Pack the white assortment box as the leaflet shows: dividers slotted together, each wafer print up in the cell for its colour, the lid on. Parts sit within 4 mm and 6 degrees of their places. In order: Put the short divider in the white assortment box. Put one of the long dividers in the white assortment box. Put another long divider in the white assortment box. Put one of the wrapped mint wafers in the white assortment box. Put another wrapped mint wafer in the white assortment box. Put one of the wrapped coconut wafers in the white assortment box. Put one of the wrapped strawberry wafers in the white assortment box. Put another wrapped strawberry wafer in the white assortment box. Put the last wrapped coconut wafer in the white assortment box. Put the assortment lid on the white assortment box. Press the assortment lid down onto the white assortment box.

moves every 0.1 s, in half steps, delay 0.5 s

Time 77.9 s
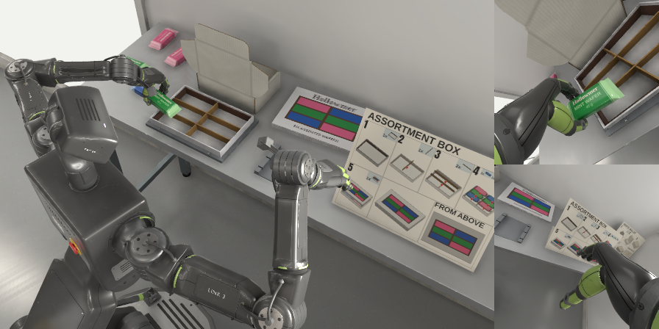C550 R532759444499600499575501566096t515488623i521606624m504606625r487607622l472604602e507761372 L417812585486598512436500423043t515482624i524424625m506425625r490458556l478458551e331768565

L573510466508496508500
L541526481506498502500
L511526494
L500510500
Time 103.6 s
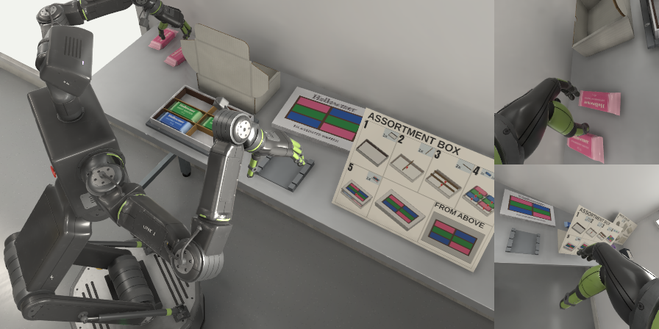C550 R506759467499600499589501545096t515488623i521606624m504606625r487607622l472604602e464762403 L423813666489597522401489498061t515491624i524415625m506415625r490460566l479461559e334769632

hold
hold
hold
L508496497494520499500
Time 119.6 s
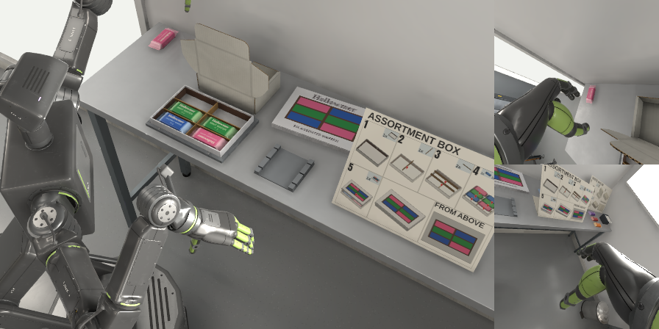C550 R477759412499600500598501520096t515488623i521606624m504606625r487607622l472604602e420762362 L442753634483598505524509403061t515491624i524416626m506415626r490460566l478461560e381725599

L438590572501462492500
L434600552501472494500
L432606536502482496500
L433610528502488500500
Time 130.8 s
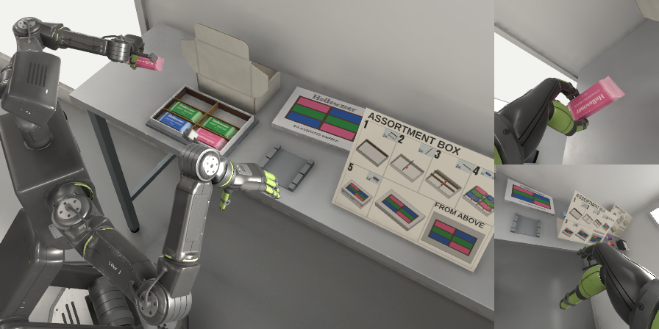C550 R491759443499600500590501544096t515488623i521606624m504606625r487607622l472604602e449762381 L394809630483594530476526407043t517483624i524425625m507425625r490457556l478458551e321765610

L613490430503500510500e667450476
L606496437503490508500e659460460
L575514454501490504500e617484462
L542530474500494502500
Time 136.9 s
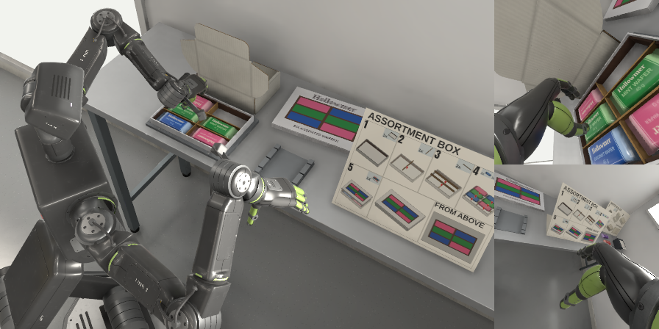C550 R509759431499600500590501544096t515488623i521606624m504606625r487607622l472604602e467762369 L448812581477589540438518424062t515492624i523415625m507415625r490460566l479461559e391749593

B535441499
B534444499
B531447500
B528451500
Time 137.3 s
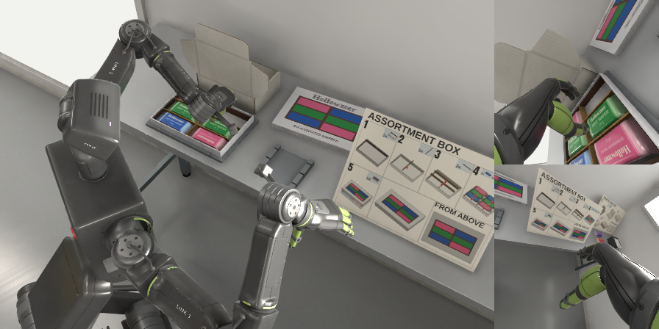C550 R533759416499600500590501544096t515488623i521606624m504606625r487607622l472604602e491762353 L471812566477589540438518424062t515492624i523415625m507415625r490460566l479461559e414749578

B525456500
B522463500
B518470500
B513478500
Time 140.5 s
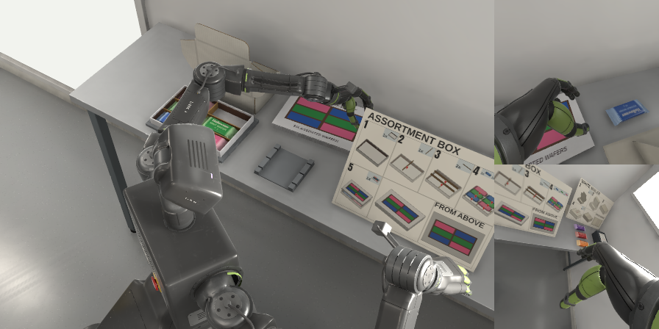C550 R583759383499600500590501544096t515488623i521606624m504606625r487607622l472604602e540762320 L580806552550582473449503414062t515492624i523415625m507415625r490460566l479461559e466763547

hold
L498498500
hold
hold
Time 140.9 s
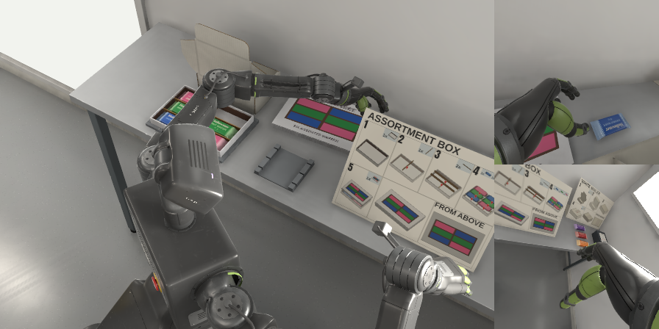C550 R583759382499600500590501544096t515488623i521606624m504606625r487607622l472604602e540762320 L588805551558573465449500414062t515492624i523415625m507415625r490460566l479461559e470767545

L500496500
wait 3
L508518485e511506493
L521538469500500498500e528510486
L530552460
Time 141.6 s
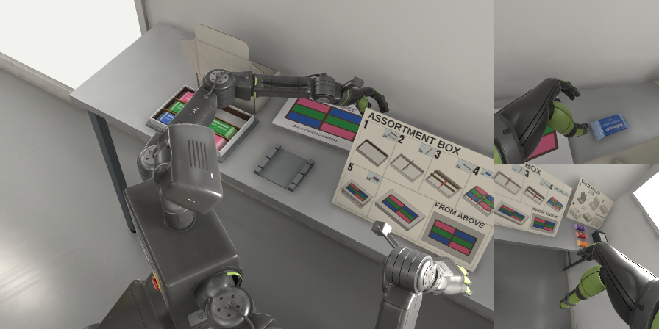C550 R583759382499600500590501544096t515488623i521606624m504606625r487607622l472604602e540762320 L589805550558573465449500414062t515492624i523415625m507415625r490460566l479461559e471767545

L530550458
L530550458
L528550460
L526548461
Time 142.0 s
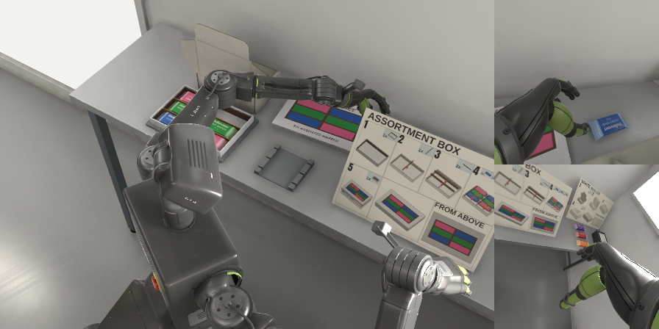C550 R582759383499600500590501544096t515488623i521606624m504606625r487607622l472604602e540762320 L590808548558573465449500414062t515492624i523415625m507415625r490460566l479461559e472767545

L525544463
L520534471
L515526478
L505512491
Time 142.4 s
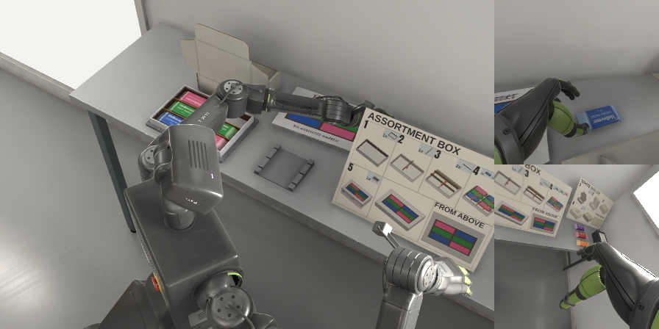C550 R583759382499600500590501544096t515488623i521606624m504606625r487607622l472604602e540762320 L597819540559573465449500414062t515492624i523415625m507415625r490460566l479461559e479772540

hold
hold
hold
hold
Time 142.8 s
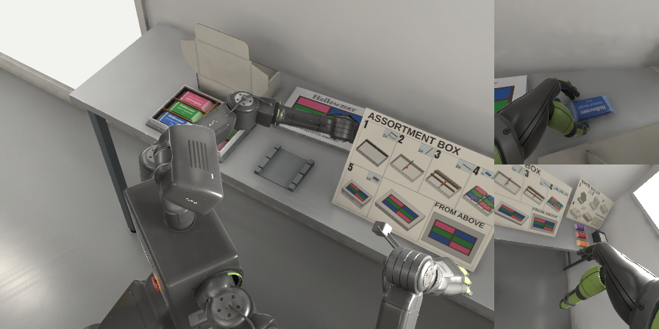C550 R583759382499600500590501544096t515488623i521606624m504606625r487607622l472604602e540762320 L603828532559573465449500414062t515492624i523415625m507415625r490460566l479461559e486778535

L498498500
hold
hold
hold
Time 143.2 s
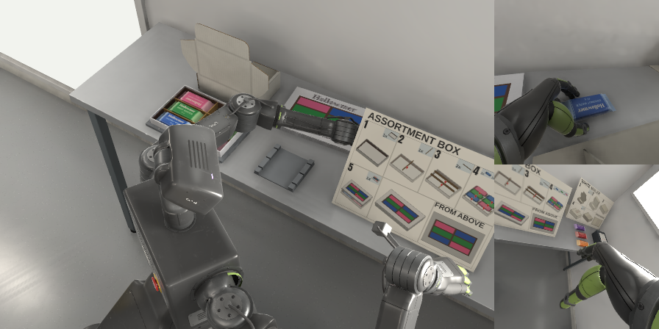C550 R583759382499600500590501544096t515488623i521606624m504606625r487607622l472604602e540762320 L603829532559573465449500414062t515492624i523415625m507415625r490460566l479461559e487780533

hold
hold
L496498501
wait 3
L496500501t500495500i500505500m500505500
L494502501
Li500505500m500505500
L496500499t500496500i500505500m499505500
Lt500496500i500505500m499505500
Lt500496500i500505500m499505500
Lt500501500i501500500m500505500
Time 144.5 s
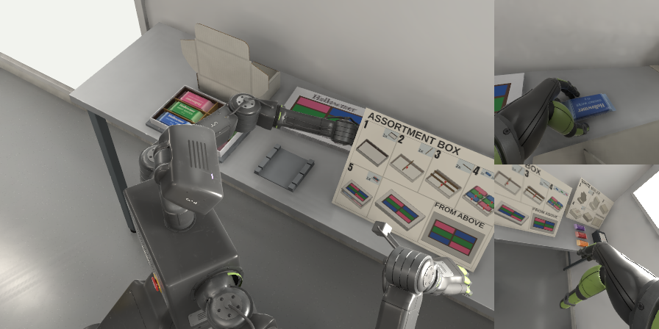C550 R583759382499600500590501544096t515488623i521606624m504606625r487607622l472604602e540762320 L603829532559573465449500414060t515491624i523416625m507416625r490460566l479461559e487780533

Li500499500m500505500
Lt500494499i500503499m500502499
Lt501480497i499510499m499507498r500499498l500500498
Lt502469493i499515497m499512496r500500497
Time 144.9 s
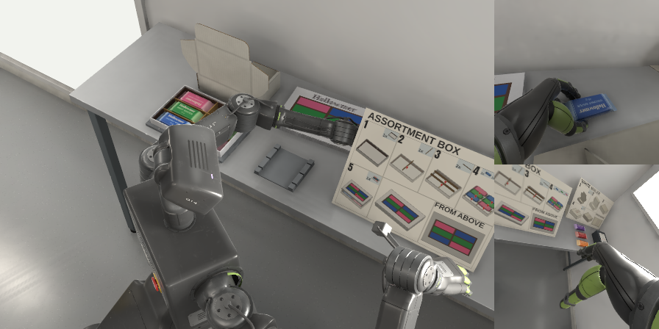C550 R583759382499600500590501544096t515488623i521606624m504606625r487607622l472604602e540762320 L603830532559573466449500414049t515485624i523423626m507422625r490460566l479461559e487780534

Lt502468492i498516497m499515496l501500497
L495498503t502468491i498518496m499516495r500500497
L493496505r500500497l501499498
L493492507r500500497l500500498
L490486511r500500497l500500498e497486506
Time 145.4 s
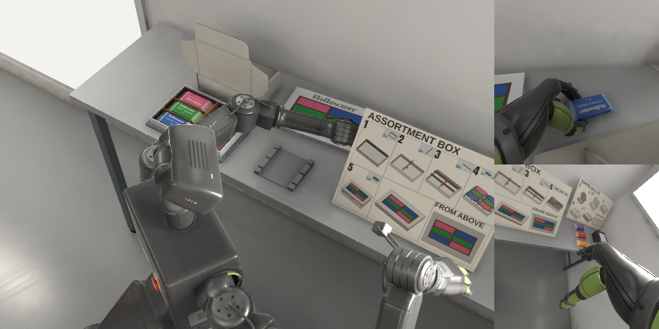C550 R583759382499600500590501544096t515488623i521606624m504606625r487607622l472604602e540762320 L603830532559573466449501414046t515484624i524424625m507424625r490460566l479461559e487780534

L486478514
L481470520r500499497l500499498
L474464527
L471454534
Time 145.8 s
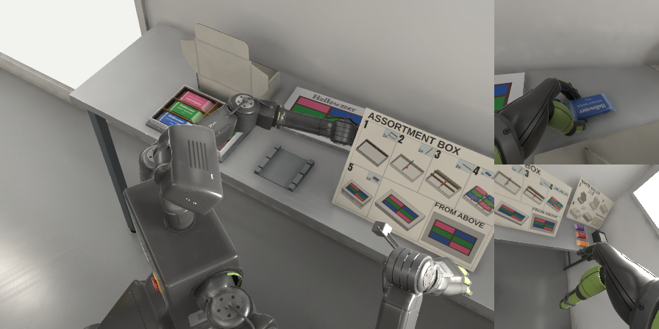C550 R583759382499600500590501544096t515488623i521606624m504606625r487607622l472604602e540762320 L602830532559573465449500414043t516483624i523424625m506424625r490460562l479461556e486780534

L466448540r500499498l500499499
L464446539
L464446539
Re502500502 L462446539500502500500r499499499l500499499e463468521
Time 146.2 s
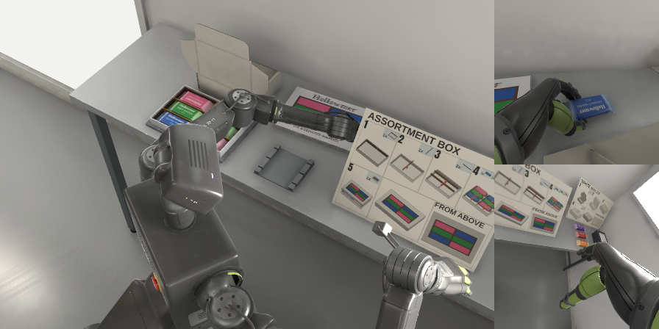C550 R583759382499600500590501544096t515488623i521606624m504606625r487607622l472604602e540762320 L600826535559573466449500414043t515483624i523425625m506424625r490460559l479460553e484777536

L445448529502510500500
L424452511506520499500
L403462488510530499500
L389472470514540500500
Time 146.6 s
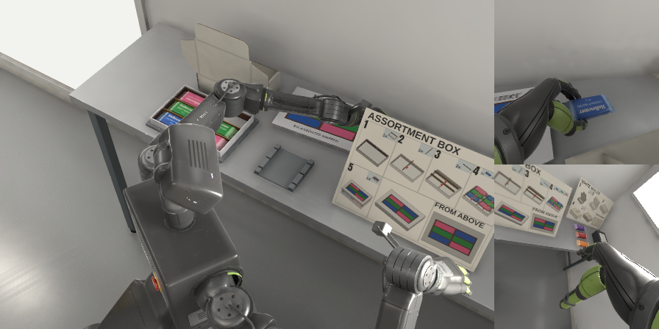C550 R583759382499600500590501544096t515488623i521606624m504606625r487607622l472604602e540762320 L594816543559573466449500414043t515483624i523425625m506424625r490459557l478459552e476772542

L385478459514544500500e390490523
L385478455514546500500e397490514
L388478450516546500500
L395478441518546501500
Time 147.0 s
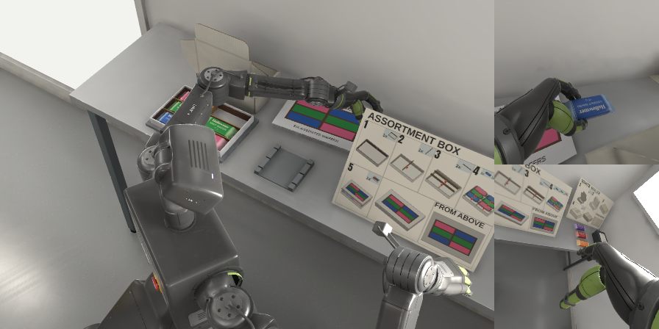C550 R583759382499600500590501544096t515488623i521606624m504606625r487607622l472604602e540762320 L582806548557574463443502418043t515483624i523425625m506424625r490458556l478458551e464766548

L415476419520544501500
L438476398520542501500
L472476383522534501500
L502478375522526501500e550474501
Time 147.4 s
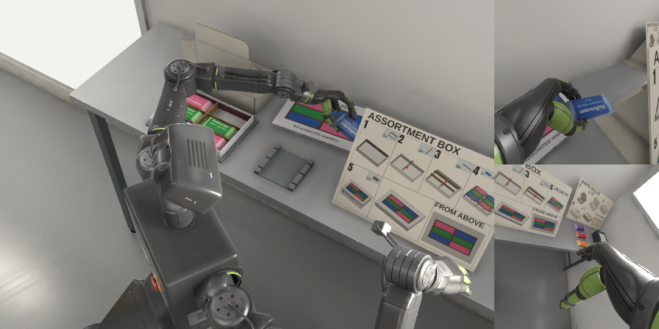C550 R582759383499600500590501544096t515488623i521606624m504606625r487607622l472604602e540762320 L558800540545578456422510439043t515483624i523425625m506424625r490458556l478458551e441764553

L524480376520520501500e579468499
L530482387518514501500e592468493
L525486409514510500500e580470489
L516488434510508499500
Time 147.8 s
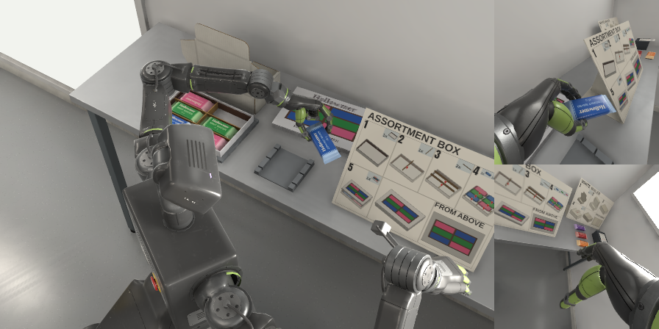C550 R582759383499600500590501544096t515488623i521606624m504606625r487607622l472604602e540762320 L540796524531584456407517468043t515483624i523425625m506424625r490458556l478458551e427764553

L505492464
hold
hold
L498498502
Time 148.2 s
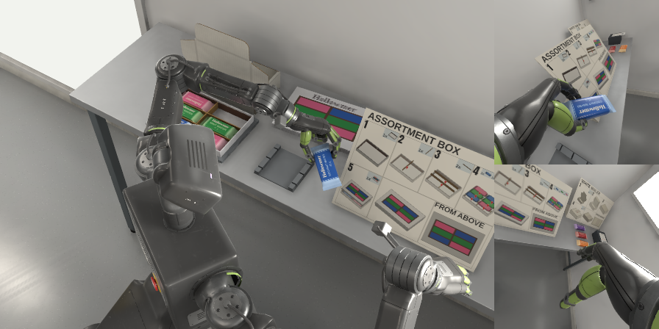C550 R583759382499600500590501544096t515488623i521606624m504606625r487607622l472604602e540762320 L543792499524591465403520485043t515483624i523425625m506424625r490458556l478458551e442759553

hold
B500502506
B499506516
B498510528
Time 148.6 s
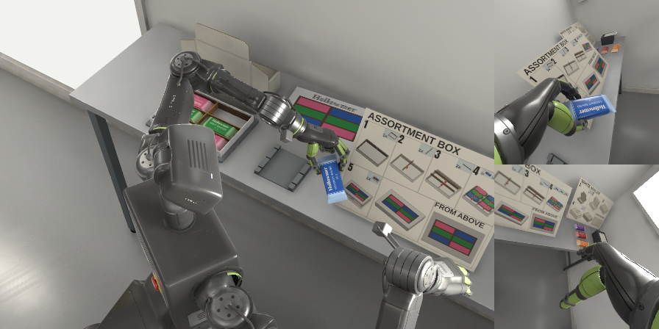C550 R583759382499600500590501544096t515488623i521606624m504606625r487607622l472604602e540762320 L545791490523592469403520490043t515483624i523425625m506424625r490458556l478458551e450755551

L493498505500500498500 B498514539
B497517549
L497498503 B496520557
B495523565
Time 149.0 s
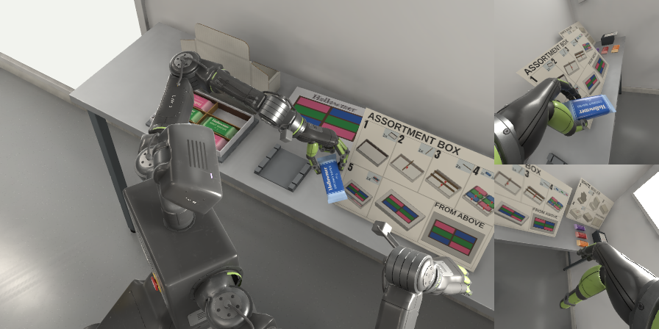C550 R583759383499600500590501544096t515488623i521606624m504606625r487607622l472604602e540762321 L545791491523592469403520489043t515483624i523425625m506424625r490458556l478458551e449755551

B495525571
B495526576
B495527579
B494528580
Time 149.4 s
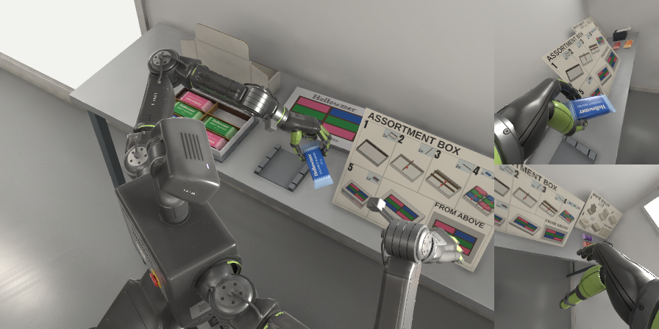C550 R583759403499600500584501554096t515488623i521606624m504606625r487607622l472604602e547762336 L533791505527592472405521479043t515483624i523425625m506424625r490458556l478458551e431756555

B494528578
B494527576
B495525571
B496523565
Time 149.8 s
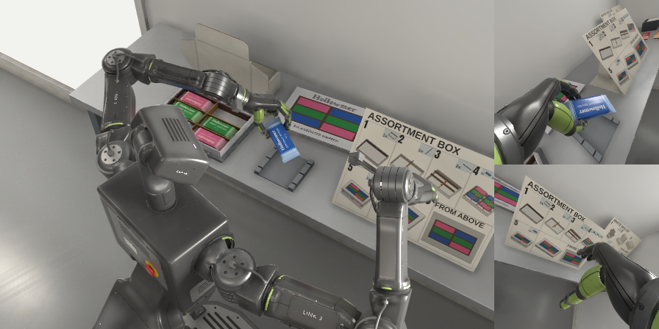C550 R577759438499600499571501570096t515488623i521606624m504606625r487607622l472604602e556762366 L507791529532592478411521459043t515483624i523425625m506424625r490458556l478458551e397755556

B496520558
B496517550
B497513539
B499510528
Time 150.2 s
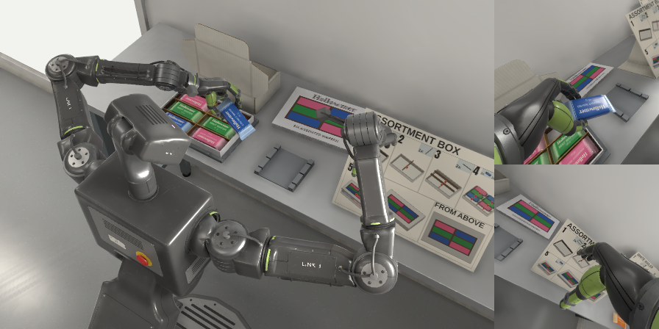C550 R561759477499600499553501585096t515488623i521606624m504606625r487607622l472604602e558762401 L472791548536592486423521440043t515483624i523425625m506424625r490458556l478458551e359755549

B500506517
hold
hold
hold
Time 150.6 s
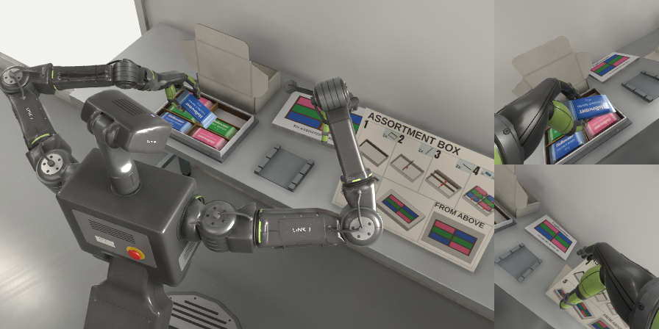C550 R543759503500600499537501593096t515488623i521606624m504606625r487607622l472604602e554762427 L443791558538592492435521427043t515483624i523425625m506424625r490458556l478458551e332755538

hold
hold
hold
hold
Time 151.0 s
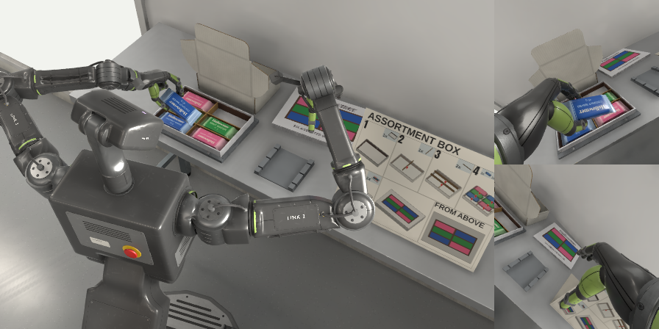C550 R537759510500600499532501595096t515488623i521606624m504606625r487607622l472604602e552762436 L434791559539592495439521423043t515483624i523425625m506424625r490458556l478458551e324756534

L499498498
R499498498
hold
L504500502
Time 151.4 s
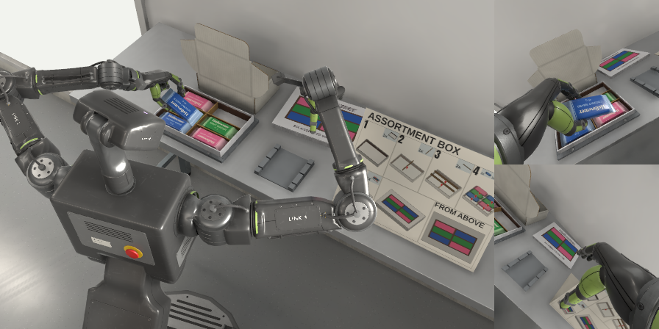C550 R538759510499600499532501595096t515488623i521606624m504606625r487607622l472604602e552762436 L435791559538592495439521424043t515483624i523425625m506424625r490458556l478458551e324755534

L522508513
L545518527
L566528538
L579534546
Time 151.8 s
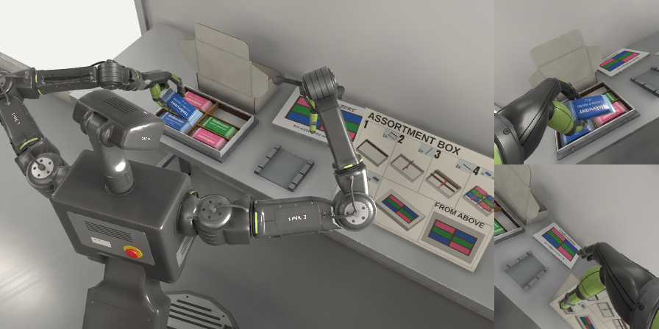C550 R538759510500600499532501595096t515488623i521606624m504606625r487607622l472604602e552762436 L435791559538592495439521424043t515483624i523425625m506424625r490458556l478458551e324755534

L584538550
L584538550e591514532
L579538546e588512525
L566538538
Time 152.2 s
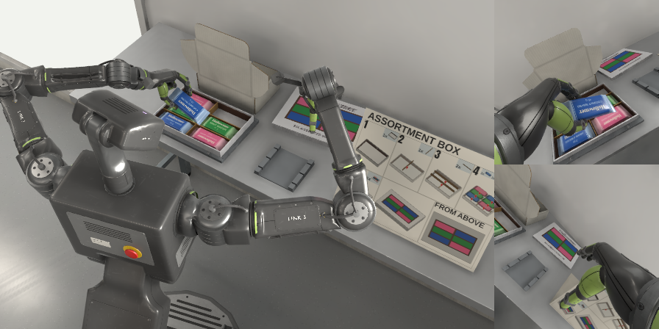C550 R537759510500600499532501595096t515488623i521606624m504606625r487607622l472604602e552762436 L441794563538592494439521424043t515483624i523425625m506424625r490458556l478458551e330756537

L541542525
L516536511
L501520504
L497504500
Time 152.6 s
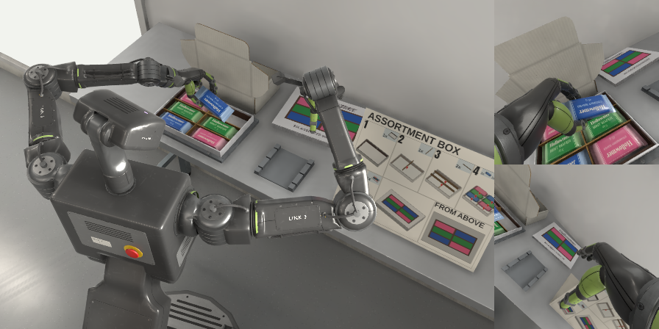C550 R538759510500600499532501595096t515488623i521606624m504606625r487607622l472604602e552762436 L460802574538592494439520424043t515483624i523425625m506424625r490458556l478458551e348759545

hold
L499496498500500500500
hold
L497498500
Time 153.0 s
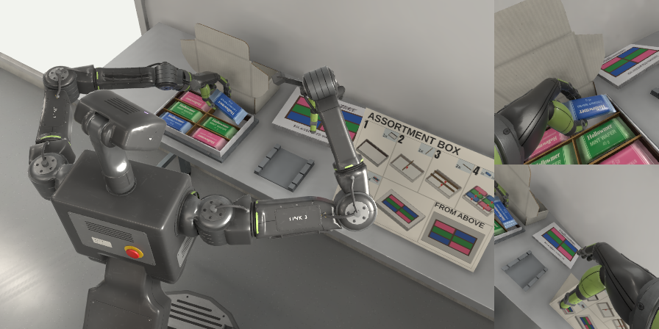C550 R538759510499600499532501595096t515488623i521606624m504606625r487607622l472604602e552762436 L468811579538592494439521424043t515483624i523425625m506424625r490458556l478458551e359764548

L496498498
hold
L497502500499500498500
L495516504498498497500
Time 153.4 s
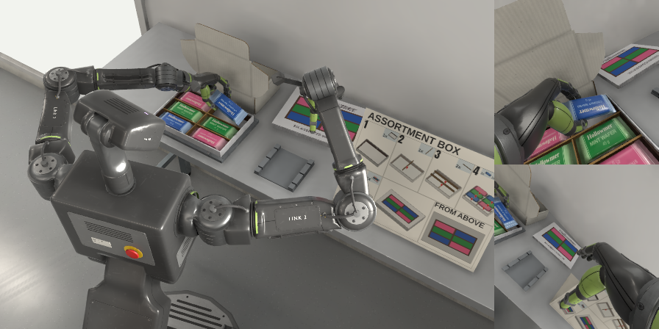C550 R538759510500600499532501595096t515488623i521606624m504606625r487607622l472604602e552762436 L468811579538592494439521424043t515483624i523425625m506424625r490458556l478458551e359764548

L494530505498496494500
L494532502498496494500
L499526498
L500518497
L502514496
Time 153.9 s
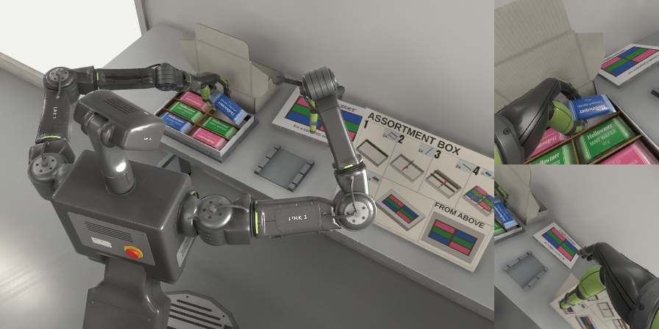C550 R538759510500600499532501595096t515488623i521606624m504606625r487607622l472604602e552762436 L468812579539592494439521424043t515483624i523425625m506424625r490458556l478458551e359765548

L500506497
hold
hold
R508520521500512500500 Lt501479496i499512498m500510498
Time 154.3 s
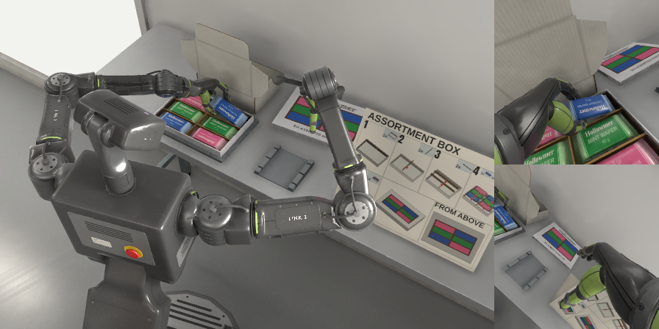C550 R537759510500600499532501595096t515488623i521606624m504606625r487607622l472604602e552762436 L468818580542591494441521422043t515483624i523425625m506424625r490458556l478458551e358770548

R520544547498526501500 L496494498t500495500i500503500m500503500
R532566571498536504500 Lt500502500i500498500m500499500
R540578585498544504500 Lt500503500i500496500m500496500
R544584589498548504500 L499498498t500506500i500493500m500493500r500500501l500500501
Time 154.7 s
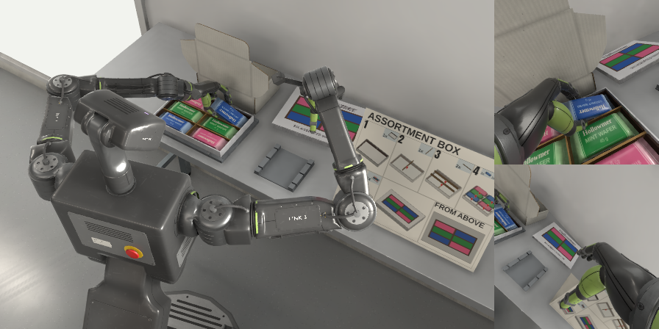C550 R538759510499600499532501595096t515488623i521606624m504606625r487607622l472604602e552762436 L468820579542591494441522422043t515483624i523425625m506424625r490458556l478458551e359771548

R545586591498548504500 L499494496t500519499i500482500m500480499r500500503l501502503
R548588589498550504500 L501470484501500504500t500526499i500477500m500473500r500501503l501503504
R555588584497552502500 L511448467500496510500i500481499r500502507l500501503e518454501
R565588571497554502500 L545462437502490523500r500500504l500500502e572448504
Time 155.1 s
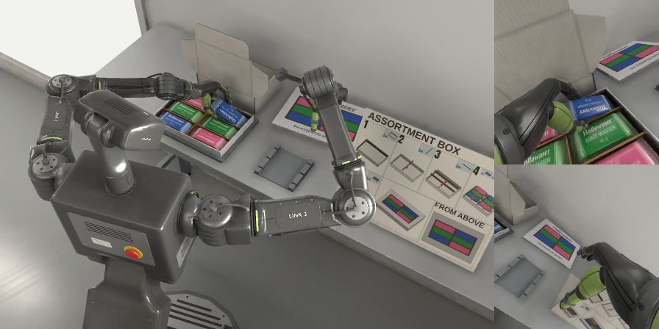C550 R542767519498600498547503588096t515488623i521606624m504606625r487607622l472604602e552764440 L468820579542591494441522422046t515485625i524424626m506424625r490458556l478458551e359771548

R576590558498558504500 L578494414505482536500i500496499r500500503l500500502e635452497
R582588546496556505500 L599516415505478544500r500500502
R580584538496552505500 L599526429505476541500r500500502l501500502
R558572524498538501500 L584528455504478532500r500500502e650512454
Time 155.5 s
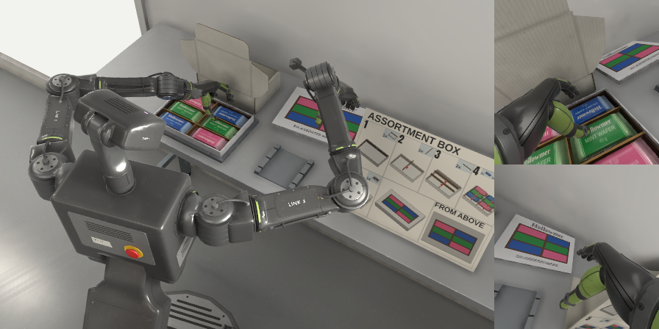C550 R552787538493600497575507566096t515488623i521606624m504606625r487607622l472604602e549769454 L468818578540591494441521422083t515502624i524405626m506404625r490458558l478460554e359770548

R528562511500522500500 L562530484503480520500r500500502l501500502e612544457
R508538504502510499500 L533522498502486509500e566540471
L512508499e529516486
Ll500501501e509504496
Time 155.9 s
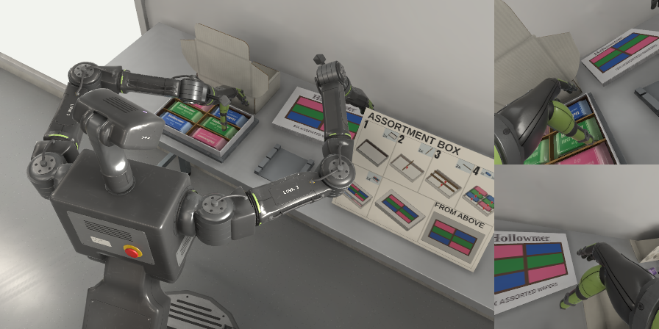C550 R567806552488599497594512531096t515488623i521606624m504606625r487607622l472604602e543773470 L482815564519598499447509416096t515512623i524396625m506393625r490459563l478460556e383760547

hold
L496498498500500500500
hold
hold
